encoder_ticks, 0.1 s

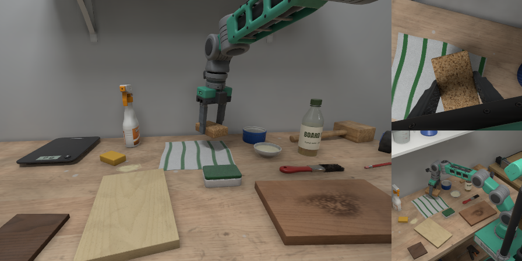R joints -14 44 13 49 -5 66 -9, 700 171 953, 12 7 -99, 46 -89 0, 61. Torso joints 530. Camera 47 280 1150, 95 -8 -30, -9 -100 -1
1893,2553,2200,2604,1993,2794,1942,61,530

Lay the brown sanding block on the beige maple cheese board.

1890,2542,2204,2614,1995,2791,1944,50,530
